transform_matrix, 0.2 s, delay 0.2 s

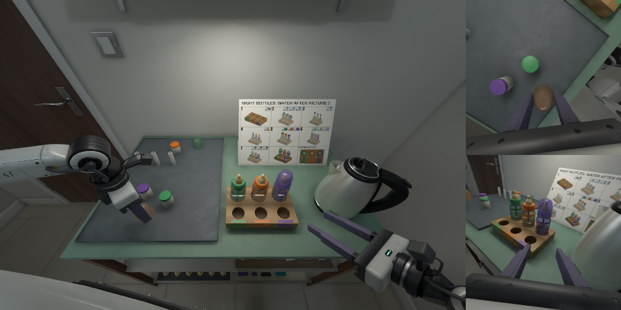R 395 -199 90, 63 61 -47, 69 -72 -1, 63. L 316 347 80, 0 0 -100, -55 -83 0, 47. Base. Head 12 44. Camera 150 17 556, 70 15 -69, 21 -98 0
right matrix: 0.343 0.692 0.635 0.395 0.323 -0.722 0.612 -0.199 0.882 -0.005 -0.471 0.090; gripper: 0.063
left matrix: 0.832 -0.555 0.005 0.316 -0.555 -0.832 -0.001 0.347 0.004 -0.002 -1.000 0.080; gripper: 0.047
base: 0.000 0.000 0.000
head: 0.208 0.768

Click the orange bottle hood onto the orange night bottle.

right matrix: 0.344 0.692 0.634 0.395 0.323 -0.722 0.613 -0.199 0.882 -0.006 -0.471 0.090
left matrix: 0.817 -0.577 0.000 0.351 -0.577 -0.817 0.001 0.269 -0.001 -0.001 -1.000 0.133; gripper: 0.045
head: 0.206 0.767
